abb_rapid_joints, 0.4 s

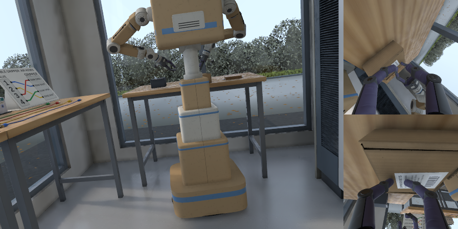R joints 54 32 -75 102 -62 -17 -37, 334 -76 906, 2 50 -87, -100 -1 -3, 22, tips 0 -24 146, 0 15 145. L joints 32 59 -81 129 -4 -24 -96, 310 109 964, 44 -71 -55, 74 -6 67, 20, tips 0 19 146, 0 -17 146. Torso joints 611. Base. Camera -1686 169 1004, 98 0 -20, -2 -99 -13
T_ROB_R: MoveAbsJ [53.7,31.6,-74.7,101.7,-61.7,-17.0,-36.8], vmax, fine, tool0;
T_ROB_R: g_MoveTo 21.9;
T_ROB_R: Set_thumb [0.0,-23.8,145.9];
T_ROB_R: Set_index [0.0,14.7,145.1];
T_ROB_L: MoveAbsJ [31.8,59.3,-81.1,128.8,-3.8,-24.2,-96.1], vmax, fine, tool0;
T_ROB_L: g_MoveTo 19.7;
T_ROB_L: Set_thumb [0.0,19.0,145.8];
T_ROB_L: Set_index [0.0,-17.3,146.3];
Set_torso [611.3];
Set_base [0.0,0.0,0.0];

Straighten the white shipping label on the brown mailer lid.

T_ROB_R: MoveAbsJ [57.3,42.0,-70.3,112.0,-67.3,-10.8,-32.4], vmax, fine, tool0;
T_ROB_R: g_MoveTo 60.3;
T_ROB_R: Set_thumb [0.0,-39.1,146.1];
T_ROB_R: Set_index [0.0,37.7,147.1];
T_ROB_L: MoveAbsJ [30.6,66.2,-79.2,126.4,0.5,-15.0,-101.5], vmax, fine, tool0;
T_ROB_L: g_MoveTo 59.8;
T_ROB_L: Set_thumb [0.0,38.9,145.6];
T_ROB_L: Set_index [0.0,-37.9,146.2];
Set_base [-0.1,0.0,0.0];
